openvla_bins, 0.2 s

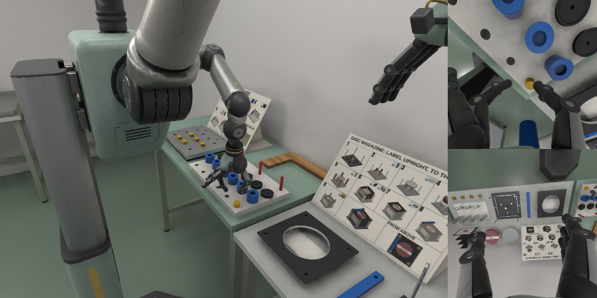R 313 -66 413, -1 90 45, -50 -39 77, 126, tips 0 -75 145, 23 74 147, 0 74 147, -23 74 147. L 33 144 979, -1 89 45, 97 12 -23, 36, tips 0 28 145, 23 -102 129, 0 -26 146, -23 -102 129. Base. Camera 622, 1 -89 -45

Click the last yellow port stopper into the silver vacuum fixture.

128 128 128 128 128 128 255 128 128 128 128 128 128 128 128 128 128 128 128 136 140 116 128 128 128 73 128 128 128 128 128 128 128 128 128 128 128 128 128 128 128
